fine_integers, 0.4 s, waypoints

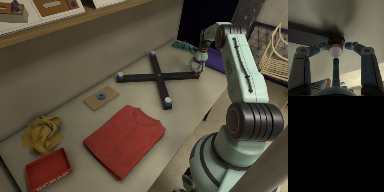R 384 -555 71, 0 0 -100, -86 -51 0, 52, tips 0 -34 146, 29 17 146, -30 18 147. Base. Camera 65 472 761, 44 -57 -70, -77 -64 4
38394,-55490,7054,-27291,15518,81,5241,0,-3420,14624,2912,1737,14600,-2972,1755,14658,0,0,0

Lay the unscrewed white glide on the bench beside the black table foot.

38382,-55428,7063,-17647,25927,36,4687,0,-3020,14624,2612,1537,14600,-2572,1455,14658,-2,-19,0
